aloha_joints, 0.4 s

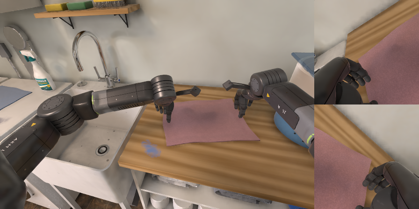R joints 111 44 -100 63 -91 56 -163, 699 -338 43, 0 0 -100, 100 8 0, 39, tips 15 20 125, 21 74 125, 4 74 125, -12 75 122, -27 77 109. L joints 104 0 -86 69 56 -92 83, 615 -56 44, 0 0 -100, -96 -29 0, 38, tips 15 -20 124, 21 -73 125, 4 -74 126, -12 -75 122, -27 -76 109. Torso joints 188. Camera 123 -183 493, 75 26 -61, 27 -96 -8
[1.815, 0.005, -1.497, 1.203, 0.978, -1.603, 1.450, 0.40, 0.015, -0.020, 0.124, 0.021, -0.073, 0.125, 0.004, -0.074, 0.126, -0.012, -0.075, 0.122, -0.027, -0.076, 0.109, 1.934, 0.764, -1.752, 1.095, -1.595, 0.981, -2.847, 0.41, 0.015, 0.020, 0.125, 0.021, 0.074, 0.125, 0.004, 0.074, 0.125, -0.012, 0.075, 0.122, -0.027, 0.077, 0.109, 0.188]

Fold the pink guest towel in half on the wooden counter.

[1.772, 0.005, -1.516, 1.203, 0.946, -1.580, 1.472, 0.40, 0.015, -0.020, 0.124, 0.021, -0.074, 0.125, 0.004, -0.074, 0.126, -0.012, -0.075, 0.122, -0.027, -0.076, 0.109, 1.891, 0.756, -1.756, 1.085, -1.609, 0.938, -2.841, 0.41, 0.015, 0.020, 0.125, 0.021, 0.074, 0.125, 0.004, 0.074, 0.125, -0.012, 0.075, 0.122, -0.027, 0.076, 0.109, 0.188]
